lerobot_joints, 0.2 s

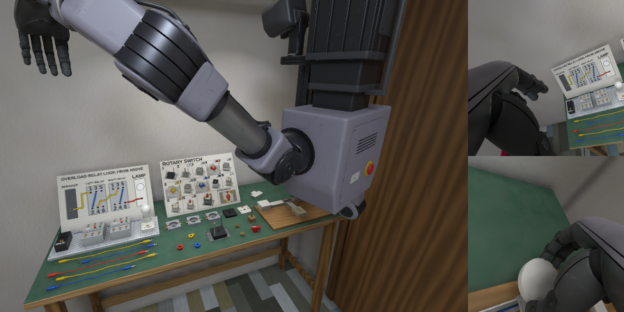R joints -9 12 111 -22 -86 66, 383 -415 73, 0 1 -100, 44 -90 -1, 51, tips 15 14 124, 24 80 125, 5 80 125, -12 43 55, -28 40 51. L joints 12 128 59 -45 86 156, 371 564 739, 0 0 -100, -100 0 0, 96, tips 15 12 123, 26 -105 124, 5 -106 125, -16 -106 122, -40 -102 103. Torso joints 697. Base. Camera -294 642 746, 70 -62 -35, -66 -75 1
{"right_j1.pos": -9.0, "right_j2.pos": 12.0, "right_j3.pos": 111.0, "right_j4.pos": -21.5, "right_j5.pos": -86.4, "right_j6.pos": 65.9, "right_grip.pos": 53, "right_thumb_x.pos": 15.1, "right_thumb_y.pos": 14.1, "right_thumb_z.pos": 124.3, "right_index_x.pos": 23.5, "right_index_y.pos": 80.3, "right_index_z.pos": 125.2, "right_middle_x.pos": 5.0, "right_middle_y.pos": 80.1, "right_middle_z.pos": 125.3, "right_ring_x.pos": -11.8, "right_ring_y.pos": 43.0, "right_ring_z.pos": 55.5, "right_little_x.pos": -27.7, "right_little_y.pos": 40.0, "right_little_z.pos": 50.5, "left_j1.pos": 11.8, "left_j2.pos": 128.5, "left_j3.pos": 59.1, "left_j4.pos": -45.2, "left_j5.pos": 85.6, "left_j6.pos": 156.2, "left_grip.pos": 100, "left_thumb_x.pos": 15.0, "left_thumb_y.pos": 12.0, "left_thumb_z.pos": 123.1, "left_index_x.pos": 25.9, "left_index_y.pos": -105.4, "left_index_z.pos": 124.4, "left_middle_x.pos": 5.0, "left_middle_y.pos": -106.2, "left_middle_z.pos": 125.3, "left_ring_x.pos": -16.1, "left_ring_y.pos": -106.3, "left_ring_z.pos": 121.7, "left_little_x.pos": -39.7, "left_little_y.pos": -102.0, "left_little_z.pos": 103.2, "t1.pos": 697.3, "forward.pos": 0.0, "left.pos": 0.0, "turn_left.pos": 0.0}

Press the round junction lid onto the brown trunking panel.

{"right_j1.pos": -14.5, "right_j2.pos": 16.0, "right_j3.pos": 115.1, "right_j4.pos": -19.8, "right_j5.pos": -91.0, "right_j6.pos": 74.7, "right_grip.pos": 38, "right_thumb_x.pos": 17.9, "right_thumb_y.pos": 43.7, "right_thumb_z.pos": 117.3, "right_index_x.pos": 22.6, "right_index_y.pos": 65.2, "right_index_z.pos": 123.2, "right_middle_x.pos": 5.0, "right_middle_y.pos": 64.8, "right_middle_z.pos": 121.9, "right_ring_x.pos": -11.7, "right_ring_y.pos": 43.0, "right_ring_z.pos": 55.4, "right_little_x.pos": -27.5, "right_little_y.pos": 40.0, "right_little_z.pos": 50.5, "left_j1.pos": 11.8, "left_j2.pos": 128.5, "left_j3.pos": 59.2, "left_j4.pos": -45.3, "left_j5.pos": 85.6, "left_j6.pos": 156.3, "left_grip.pos": 100, "left_thumb_x.pos": 15.0, "left_thumb_y.pos": 11.9, "left_thumb_z.pos": 123.1, "left_index_x.pos": 25.9, "left_index_y.pos": -105.4, "left_index_z.pos": 124.4, "left_middle_x.pos": 5.0, "left_middle_y.pos": -106.2, "left_middle_z.pos": 125.3, "left_ring_x.pos": -16.1, "left_ring_y.pos": -106.3, "left_ring_z.pos": 121.7, "left_little_x.pos": -39.7, "left_little_y.pos": -102.0, "left_little_z.pos": 103.2, "t1.pos": 697.3, "forward.pos": 0.0, "left.pos": 0.0, "turn_left.pos": 0.0}
